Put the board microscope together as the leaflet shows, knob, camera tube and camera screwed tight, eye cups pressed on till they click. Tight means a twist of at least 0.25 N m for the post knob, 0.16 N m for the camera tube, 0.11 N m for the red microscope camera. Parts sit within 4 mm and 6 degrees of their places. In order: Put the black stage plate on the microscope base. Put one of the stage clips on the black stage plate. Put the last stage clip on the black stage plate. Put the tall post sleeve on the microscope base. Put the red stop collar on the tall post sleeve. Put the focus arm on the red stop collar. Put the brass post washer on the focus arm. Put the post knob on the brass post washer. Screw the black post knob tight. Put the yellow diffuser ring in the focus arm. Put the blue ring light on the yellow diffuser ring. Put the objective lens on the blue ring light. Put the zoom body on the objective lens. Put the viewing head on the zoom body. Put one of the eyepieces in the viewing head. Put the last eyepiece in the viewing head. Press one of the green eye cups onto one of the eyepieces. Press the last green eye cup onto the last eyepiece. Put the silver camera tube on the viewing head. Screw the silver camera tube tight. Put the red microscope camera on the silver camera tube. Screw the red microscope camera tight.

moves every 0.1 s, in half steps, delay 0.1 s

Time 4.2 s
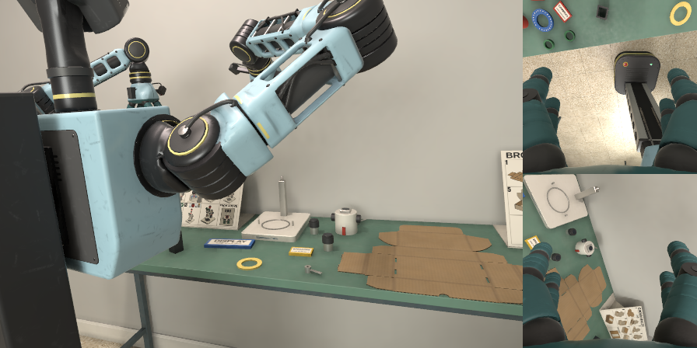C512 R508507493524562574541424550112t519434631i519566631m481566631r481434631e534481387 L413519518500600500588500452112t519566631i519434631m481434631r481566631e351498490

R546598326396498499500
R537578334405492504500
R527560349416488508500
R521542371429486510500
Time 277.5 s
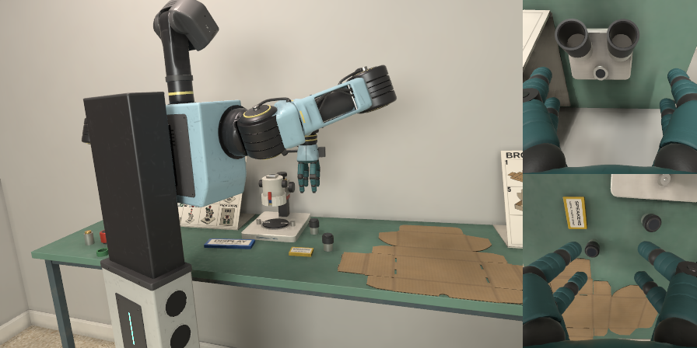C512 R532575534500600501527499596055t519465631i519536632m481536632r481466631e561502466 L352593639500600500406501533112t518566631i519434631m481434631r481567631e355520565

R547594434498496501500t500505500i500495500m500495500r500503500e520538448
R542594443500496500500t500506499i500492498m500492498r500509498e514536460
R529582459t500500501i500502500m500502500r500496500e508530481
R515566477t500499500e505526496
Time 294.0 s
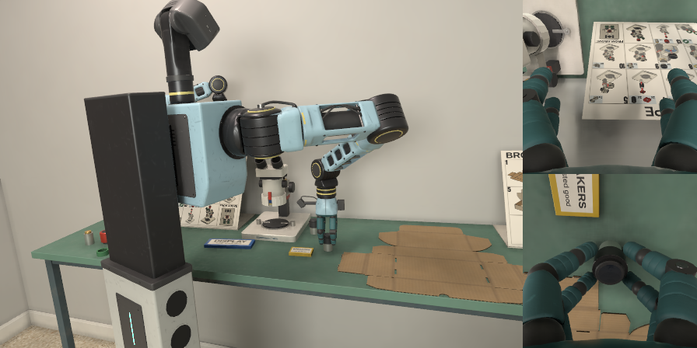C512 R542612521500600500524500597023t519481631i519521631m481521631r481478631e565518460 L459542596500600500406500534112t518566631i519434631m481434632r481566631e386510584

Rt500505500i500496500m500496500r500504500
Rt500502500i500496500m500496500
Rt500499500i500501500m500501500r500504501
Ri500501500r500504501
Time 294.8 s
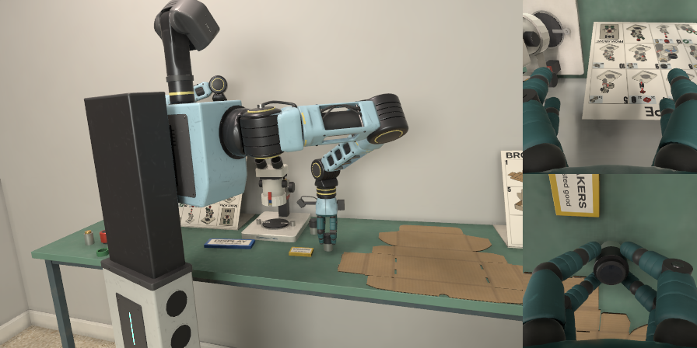C512 R542612521500600500524500597018t519484631i519518631m481519631r481485632e565518460 L459542596500600500406500534112t518566631i519434631m481434632r481566631e386510584

R499492498t500511495i500483493m500483493r500516492
R499480498t500510495i500483493m500483493r500516493
R499466498t499509496
R499456498
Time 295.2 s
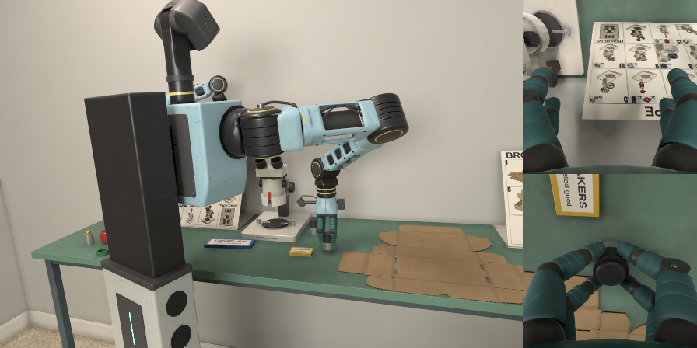C512 R542611521500600500524501597010t520488629i519515630m481515630r481487630e565518459 L459542596500600500406500534112t518566631i519434631m481434632r481566631e386510584

R499452498t499509497i500484493m500483493r500517493e499476493
R499454498t499511495i500481491m500481491r500519491
R499466498t499512494i500479490m500478490r500521489
R499480498t499513494i500478489m500477489r500522488
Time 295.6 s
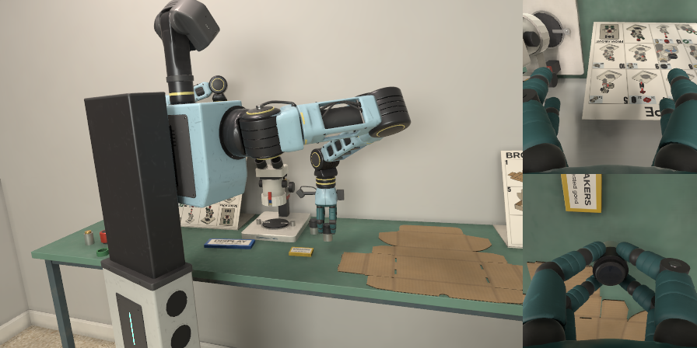C512 R542603521500600500524500597009t520489630i519514630m481515630r481487630e566514457 L459542596500600500406500533112t518566631i519434631m481434632r481566631e386510584

hold
Rr500522489
hold
hold
hold
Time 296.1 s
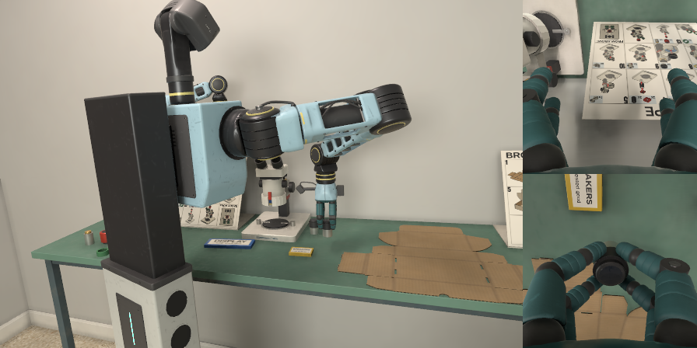C512 R542601521500600500524500597009t520489629i519514630m481514630r481488630e566513456 L459542596500600500406500534112t518566631i519434631m481434632r481566631e386510584

R499474498502500499500
R497448500503500497500
R490418503506498498500
R481402508510498497500
R469396515513496494500e494456487
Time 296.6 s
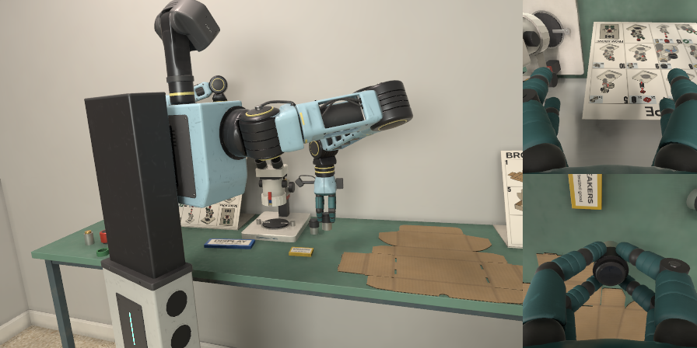C512 R541593522501600502523498597008t520489629i519514630m481514630r481488630e566510454 L459542596500600500406500534112t518566631i519434631m481434632r481566631e386510584

R458398521516496495500e490456500
R449404529518494493500e489456509
R441408532519494492500e487458516
R438410532521494491500e485458520
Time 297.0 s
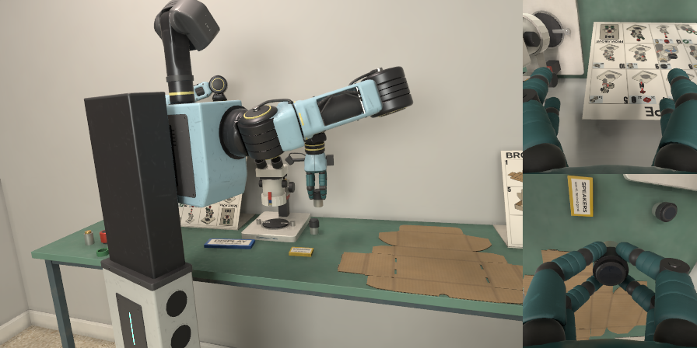C512 R534575526504599511520488597008t520489629i519514630m481514630r481488630e564503452 L459542596500600500406500533112t518566631i519434631m481434632r481566631e386510584

R437410533524494491500e482454519
R437412533524494491500
R435414534524492491500
R431420538524492491500
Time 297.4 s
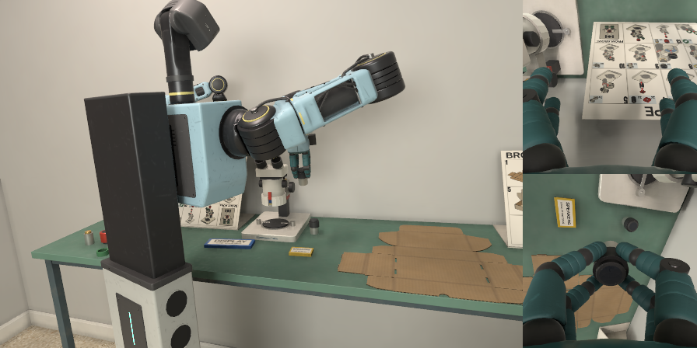C512 R524559532509596525516474595008t520489629i519514630m481514630r481488630e561494456 L459542596500600500406500533112t518566631i519434631m481434632r481566631e386510584

R425426540524494491500
R418436545522494490500
R414444546522494490500e449452561
R411454549522494490500e443454564
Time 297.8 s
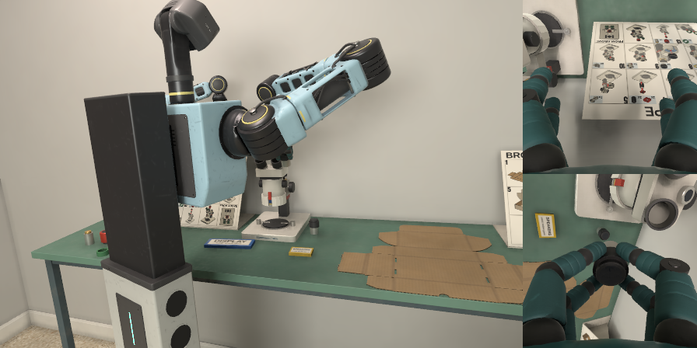C512 R511546540514591539510460591008t520489629i519514630m481514630r481488630e555487464 L459542596500600500406500534112t518566631i519434631m481434632r481566631e386510584

R409460550522494490500e436460564
R413474552521494491500e436470564
R423488552519494492500e439480562
R450512543516496495500e456494548
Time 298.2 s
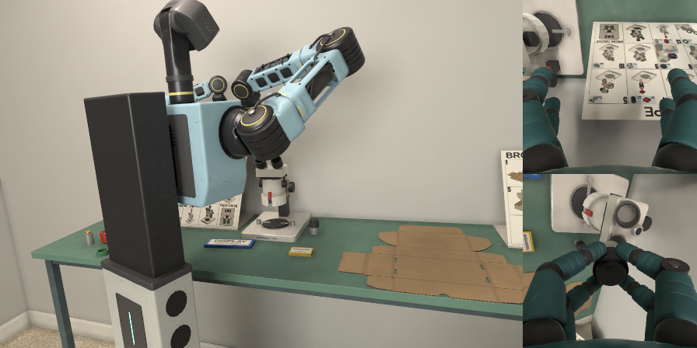C512 R495538550519584550504448586008t520489629i519514630m481514630r481488630e544479476 L458542596500600500406500533112t518566631i519434631m481434632r481566631e386510584

R477528532
R497526515
hold
hold
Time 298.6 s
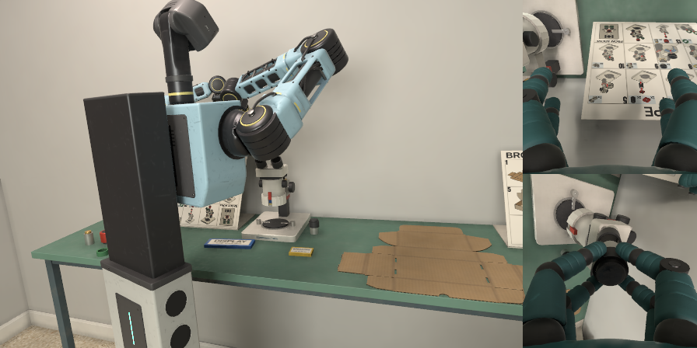C512 R488541557520580556501443582008t520489629i519514630m481514630r481488630e538479483 L458543596500600500406500534112t518566631i519434631m481434632r481566631e386510584

hold
R500500497 L499498496
R500502500
R505514506
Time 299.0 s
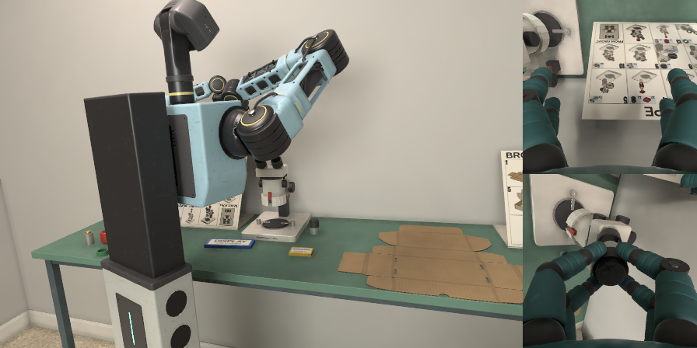C512 R488542557520580556501442582008t520489629i519514630m481514630r481488630e538479483 L458542596500600500406500534112t518566631i519434631m481434632r481566631e386510584

R510526515498500501500
R511532520
R509532521
R508532519
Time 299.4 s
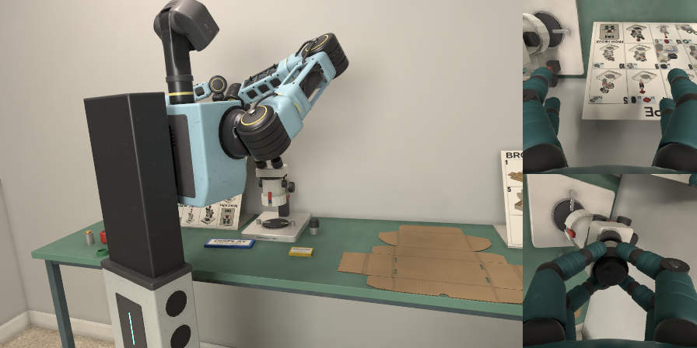C512 R490546560519581556501443582008t520489629i519514630m481514630r481488630e538481485 L459542596500600500406500534112t518566631i519434631m481434632r481566631e386510584

R507528518
R506520511
R503508503
hold
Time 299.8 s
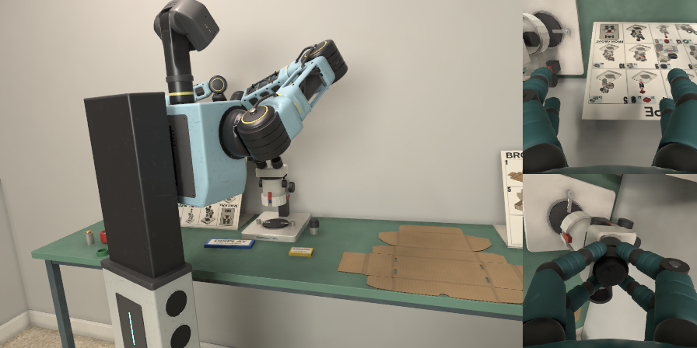C512 R491551564519581555501443582008t520489629i519514630m481514630r481488630e538484488 L459542596500600500406500534112t518566631i519434631m481434632r481566631e386510584

hold
Rt499510495i500481491m500481491r500519490
Rt499501499i500493497m500493497r500507497
Rt499490502i500506501m500506501r500493501
Rt499486502i500511501m500511501r500488501
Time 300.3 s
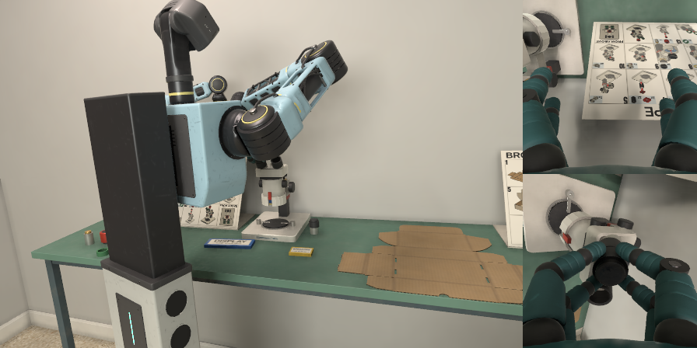C512 R491551564519581556501443582009t520489629i519514630m481514630r481487630e538484488 L459542596500600500406500533112t518566631i519434631m481434632r481566631e386510584

Rt499486501i500513501m500513501r500487501
Rt499491501i500511501r500489501
Rt500497500i500504500m500504500r500496500
Rt500501500
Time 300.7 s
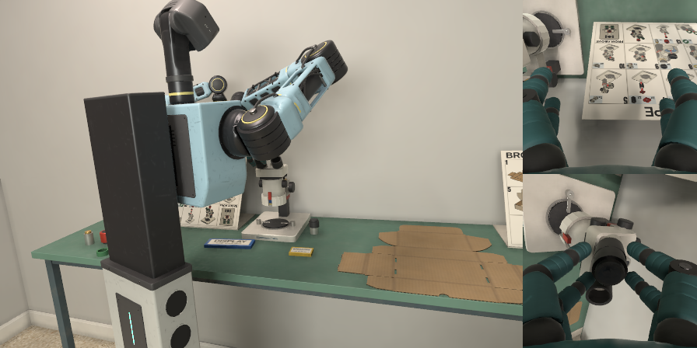C512 R491551564519581556501443582036t519474631i519526631m481526631r481474631e538484488 L459542596500600500406500533112t518566631i519434631m481434632r481566631e386510584

Ri500499500m500499500r500501500
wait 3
R497490490
R492472478
R489456468e498474478
R490448462
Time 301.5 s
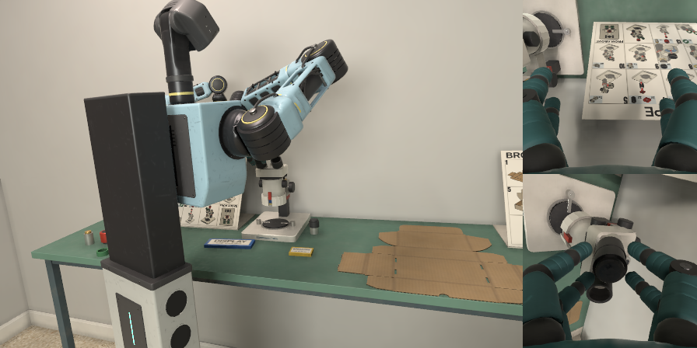C512 R491550562519581556501443582034t519475631i519525631m481525631r481475631e538483487 L459542596500600500406500534112t518566631i519434631m481434632r481566631e386510584

R491458466
R494476479
hold
R500498497
